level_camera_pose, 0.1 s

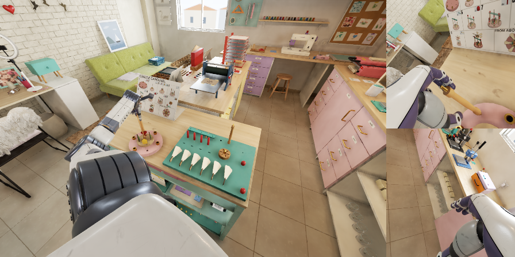R 446 297 104, 0 100 0, 93 0 38, 96, tips 15 -12 123, 21 106 124, 4 106 125, -13 107 122, -28 104 102. L -348 543 719, -1 100 5, 53 5 -85, 42, tips 15 -18 124, 24 -76 125, 6 -75 125, -10 -40 66, -21 -39 60. Head 51 42. Camera 719, 0 67 74, 100 0 0
R612574276500600500593500538096t500500500i500500500m500500500r500500500l500500500 L413636430499600505553505415042t500500500i500500500m500500500r500500500l500500500 E500500

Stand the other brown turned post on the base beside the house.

L417631431499600504547504412042
